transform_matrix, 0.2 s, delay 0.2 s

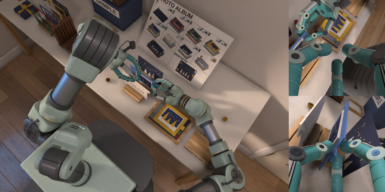R 497 94 891, 0 96 -27, 100 0 0, 13, tips 0 -15 147, 13 7 146, -12 7 147. L 408 139 1035, 17 -72 -67, -38 -67 63, 19, tips 0 18 147, 15 -9 147, -15 -9 147. Base. Camera 84 -161 1802, 33 26 -91, 65 -76 2
right matrix: -0.001 1.000 -0.003 0.497 0.273 0.003 0.962 0.094 0.962 0.000 -0.273 0.891; gripper: 0.013; thumb: 0.000 -0.015 0.147; index: 0.013 0.007 0.146; middle: -0.012 0.007 0.147
left matrix: 0.907 -0.384 0.171 0.408 -0.148 -0.673 -0.725 0.139 0.393 0.632 -0.667 1.035; gripper: 0.019; thumb: 0.000 0.018 0.147; index: 0.015 -0.009 0.147; middle: -0.015 -0.009 0.147
base: 0.000 0.000 0.000

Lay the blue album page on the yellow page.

right matrix: 0.000 1.000 -0.003 0.497 0.274 0.003 0.962 0.100 0.962 -0.001 -0.274 0.889; thumb: 0.000 -0.014 0.147; index: 0.013 0.007 0.147
left gripper: 0.020; index: 0.016 -0.009 0.147; middle: -0.016 -0.009 0.147
